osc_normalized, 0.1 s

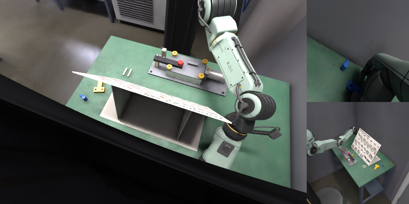R 828 321 829, 2 -2 -100, 98 -19 3, 19, tips 22 30 128, 23 83 130, 8 53 90, -14 48 79. Base. Camera 914 135 1405, -37 -14 -92, -33 94 -1

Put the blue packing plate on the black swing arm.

[-0.007, -0.002, -0.020, -0.008, -0.011, 0.000, 0.67, 0.000, 0.000, 0.000, 0.000, 0.000, 0.000, 0.000, 0.000, 0.000, 0.000, 0.000, 0.000, 0.000, 0.000, 0.000]
